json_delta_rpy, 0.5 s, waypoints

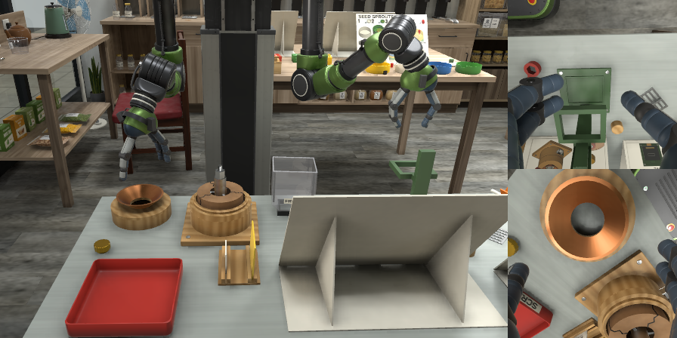R 408 -248 891, 0 0 -100, -81 59 0, 125, tips 0 -72 146, 12 69 147, -12 70 147. L 345 453 983, 0 0 -100, 13 99 0, 55, tips 0 37 145, 12 -35 146, -12 -36 146. Base. Camera 1419 -36 1356, -90 6 -43, 6 100 1

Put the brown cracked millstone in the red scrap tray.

{"right": {"position": {"x": 18.7, "y": 73.7, "z": 53.4}, "rotation": {"roll": 0.1, "pitch": 0.1, "yaw": 3.0}, "grip": 0.85, "thumb": {"thumb_x": 0.0, "thumb_y": 8.9, "thumb_z": 0.2}, "index": {"index_x": 0.0, "index_y": -7.2, "index_z": 0.3}, "middle": {"middle_x": 0.0, "middle_y": -8.2, "middle_z": 0.2}}, "left": {"position": {"x": 0.2, "y": 0.0, "z": -0.1}, "thumb": {"thumb_x": 0.0, "thumb_y": 0.3, "thumb_z": 0.0}, "index": {"index_x": 0.0, "index_y": -0.5, "index_z": -0.2}, "middle": {"middle_x": 0.0, "middle_y": 0.4, "middle_z": 0.1}}}
